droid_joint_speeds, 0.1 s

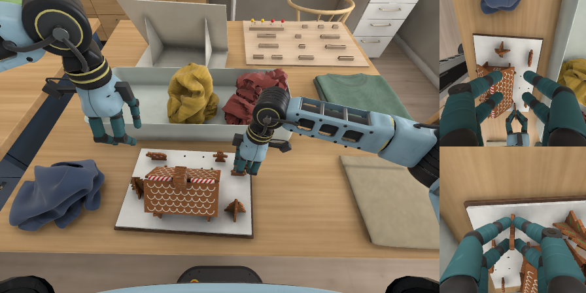R joints 69 37 -84 107 -100 81 73, 412 -65 66, -7 18 -98, -99 7 8, 0, tips 19 -9 131, 19 8 131, -19 8 130, -19 -9 130. L joints 108 58 -94 120 -76 95 61, 400 202 240, 0 -1 -100, 100 0 0, 29, tips 19 23 131, 19 -22 130, -19 -23 131, -19 23 131. Torso joints 731. Base. Head 0 55. Camera 126 1 580, 57 0 -82, 0 -100 0

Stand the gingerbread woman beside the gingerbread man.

[0.15, -0.45, -0.17, -0.21, -0.13, 0.42, 0.27, 1.00, 0.000, 0.000, 0.000, 0.000, 0.000, 0.000, 0.000, 0.000, 0.000, 0.000, 0.000, 0.000, 0.00, 0.00, 0.00, -0.01, 0.00, 0.00, -0.01, 0.74, 0.000, 0.000, 0.000, 0.000, 0.000, 0.000, 0.000, 0.000, 0.000, 0.000, 0.000, 0.000, 0.000, 0.000, 0.000, 0.00, 0.00, 0.00]
